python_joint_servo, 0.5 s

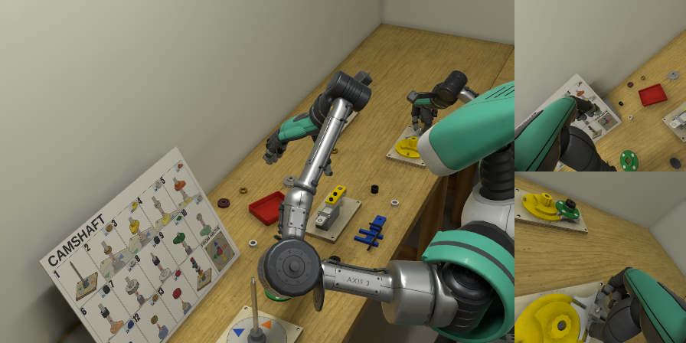R joints -3 55 40 117 40 -90 38, 442 -541 42, 2 0 -100, 75 -66 2, 21, tips 14 22 124, 15 72 126, 6 43 73, -10 40 66, -21 39 59. L joints 117 37 -55 112 78 -115 67, 460 97 303, 0 0 -100, -100 0 0, 96, tips 15 12 123, 21 -106 124, 4 -106 125, -13 -107 122, -28 -104 102. Torso joints 148. Base. Camera -103 1050 1059, 47 -67 -57, -83 -55 -4
right.servo_j([-0.047, 0.958, 0.703, 2.046, 0.704, -1.576, 0.661])
right.gripper.move(0.021)
right.move_thumb(0.014, 0.022, 0.124)
right.move_index(0.015, 0.072, 0.126)
right.move_middle(0.006, 0.043, 0.073)
right.move_ring(-0.010, 0.040, 0.066)
right.move_little(-0.021, 0.039, 0.059)
left.servo_j([2.039, 0.638, -0.951, 1.963, 1.363, -2.014, 1.172])
left.gripper.move(0.096)
left.move_thumb(0.015, 0.012, 0.123)
left.move_index(0.021, -0.106, 0.124)
left.move_middle(0.004, -0.106, 0.125)
left.move_ring(-0.013, -0.107, 0.122)
left.move_little(-0.028, -0.104, 0.102)
torso.move(0.148)
base.move(0.000, 0.000, 0.000)

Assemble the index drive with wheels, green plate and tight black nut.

right.servo_j([-0.101, 0.994, 0.720, 2.045, 0.733, -1.548, 0.692])
right.gripper.move(0.030)
right.move_thumb(0.015, 0.013, 0.126)
right.move_index(0.015, 0.081, 0.127)
right.move_middle(0.006, 0.043, 0.074)
left.servo_j([2.039, 0.636, -0.952, 1.961, 1.362, -2.014, 1.171])
